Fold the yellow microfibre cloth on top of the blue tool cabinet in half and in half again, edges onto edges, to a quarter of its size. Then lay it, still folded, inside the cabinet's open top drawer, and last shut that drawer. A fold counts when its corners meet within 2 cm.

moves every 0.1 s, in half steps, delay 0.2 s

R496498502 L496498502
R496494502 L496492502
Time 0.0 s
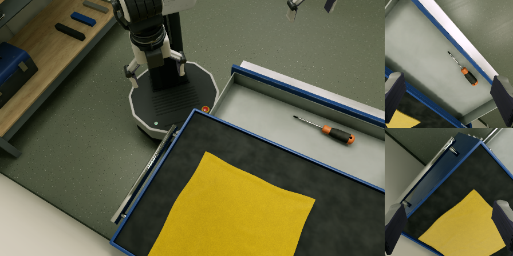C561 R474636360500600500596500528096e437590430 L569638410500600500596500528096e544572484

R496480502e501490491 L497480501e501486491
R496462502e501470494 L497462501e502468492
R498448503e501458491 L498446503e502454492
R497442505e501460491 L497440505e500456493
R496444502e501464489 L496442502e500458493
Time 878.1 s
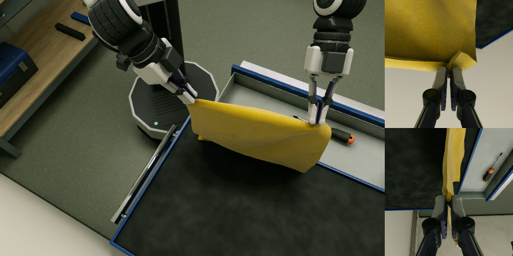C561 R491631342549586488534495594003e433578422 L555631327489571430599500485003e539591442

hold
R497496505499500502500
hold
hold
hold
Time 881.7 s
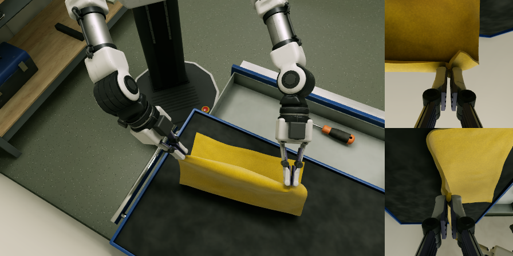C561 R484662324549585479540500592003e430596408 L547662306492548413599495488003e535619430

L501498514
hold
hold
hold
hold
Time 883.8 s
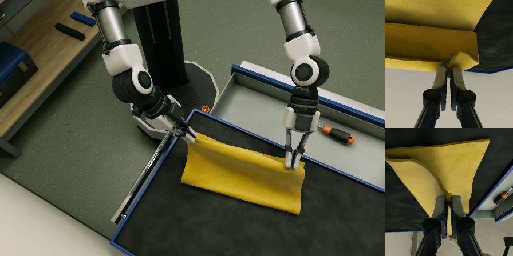C561 R490674341552584484533497594003e436589414 L553674322486569429598500480003e540611433

R509544533501494498500 L510544531516510496500
R507542527501494498500 L507542527514508496500
R506534522 L504532521509504496500
R503522515 L503522515506502497500
R499512511 L499510511
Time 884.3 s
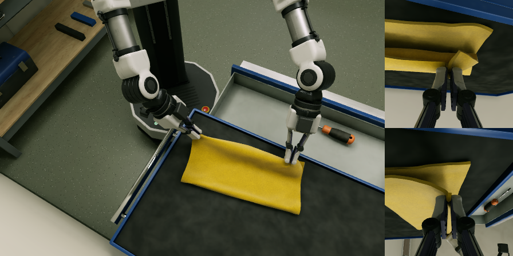C561 R493685348555583488529495596003e439591415 L556685329482578440596501472003e543615433

L498502508
hold
L498498503
hold
R498498503500498500500
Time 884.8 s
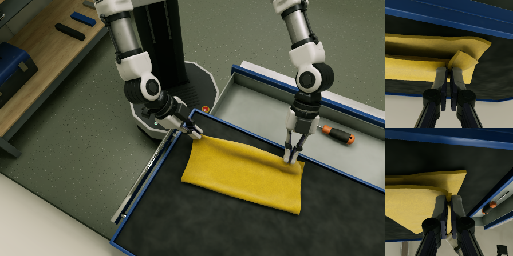C561 R493687350555583488529495596003e440593415 L556687330483580442596500472003e543616433

hold
hold
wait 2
L497496501
L496496500500502500500
hold
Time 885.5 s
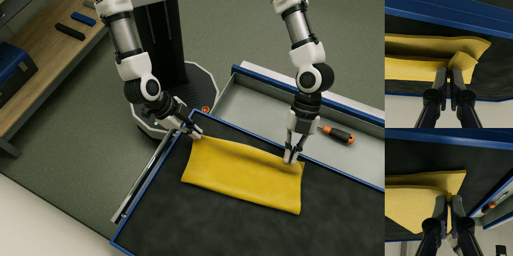C561 R493687350555583488528495596003e440593415 L556687330483580442596500472003e543616433

hold
hold
R499506506 L502506508501500498500
R500516512 L504516514504500498500
R501524514 L507522516505498499500
R499522513 L505522515504498498500
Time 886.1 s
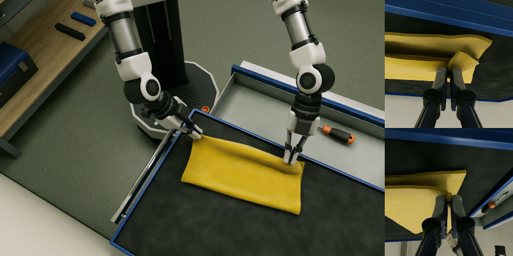C561 R493687350555583488528495596003e440593415 L556687329482580442596500471003e543617433

R499512511 L503512511
L499504509501500498500
hold
R496498502
hold
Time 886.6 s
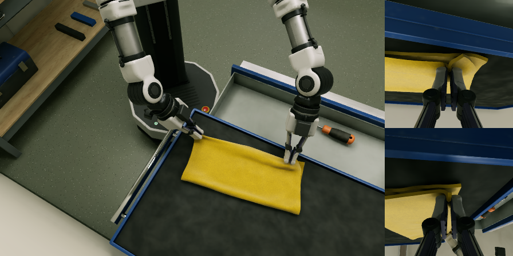C561 R494692352555583488528495596003e442594415 L557692331484582445596500472003e544618433

R496502502 L498500503
R498504503 L498504503
R499506506500502500511 L501506503500500500510
R499502509 L506504501
R499500513500500500522 L511500501500500500522
